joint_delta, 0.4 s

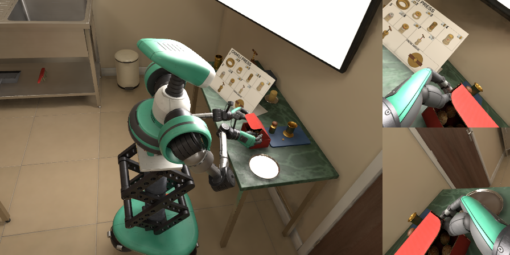R joints 43 9 -76 89 -38 -89 168, 550 46 861, 88 36 -32, 38 -93 -1, 0, tips 15 39 124, 24 52 126, 5 51 125, -10 43 56, -22 42 51. L joints -3 12 -12 113 -34 -37 124, 558 192 860, 83 -46 -33, -48 -88 1, 0, tips 16 -38 124, 24 -53 125, 9 -53 126, -10 -43 56, -22 -42 51. Torso joints 246. Base. Camera -182 -894 1920, 24 69 -68, 96 -25 10

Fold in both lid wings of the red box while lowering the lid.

R482510485538484477492500t502519491i496487494m500492496r500500500l500500500 L452516500541487508515500t499479491i497510496m496512493r500500500l501501500 B500500500
